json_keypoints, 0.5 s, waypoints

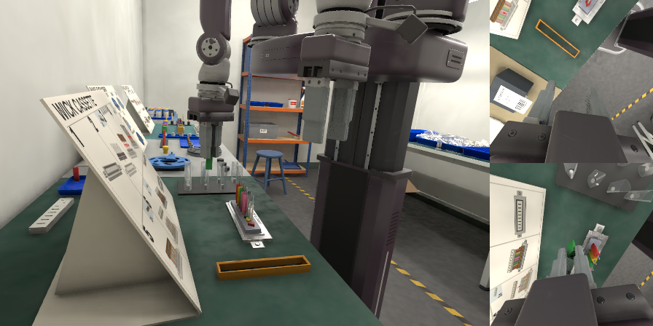R 279 -120 140, 0 -1 -100, -99 -12 0, 13. L 267 192 232, 0 0 -100, -100 -8 0, 50. Base. Camera 607 459 284, -58 -78 -24, -81 58 6
{"right": {"points": [278.3, -118.8, 259.6, 295.4, -118.1, 139.7, 262.3, -122.0, 139.6]}, "left": {"points": [266.9, 191.6, 352.1, 232.0, 188.9, 232.1, 302.0, 194.7, 232.2]}, "base": [0.0, 0.0, 0.000]}

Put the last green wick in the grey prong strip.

{"right": {"points": [253.6, 9.2, 249.3, 267.8, 3.7, 129.3, 239.9, 14.9, 129.3]}, "left": {"points": [266.9, 192.4, 351.9, 232.1, 189.7, 231.8, 302.1, 195.5, 232.0]}}
